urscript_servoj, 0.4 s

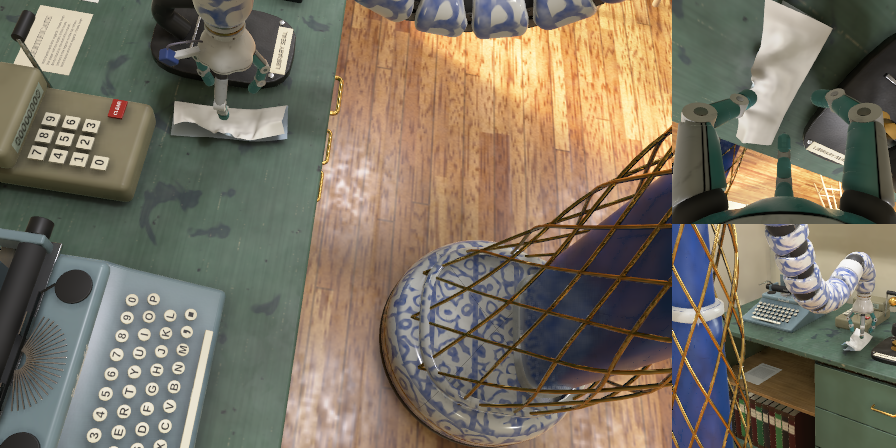R joints -5 9 1 22 5 -39 96, 729 -143 853, 0 3 -100, 0 -100 -3, 70, tips 0 -43 147, 37 22 147, -37 21 147. Torso joints 754. Camera 575 457 1664, -6 -43 -90, -99 -11 12
servoj([-0.0865, 0.1554, 0.0253, 0.3922, 0.0826, -0.6766, 1.6727])
rq_move(130)
set_thumb([0.000, -0.043, 0.147])
set_index([0.037, 0.022, 0.147])
set_middle([-0.037, 0.021, 0.147])
set_torso([0.754])

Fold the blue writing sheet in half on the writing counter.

servoj([-0.2591, 0.1594, 0.2101, 0.4014, 0.4368, -0.6949, 1.8511])
set_middle([-0.037, 0.022, 0.147])
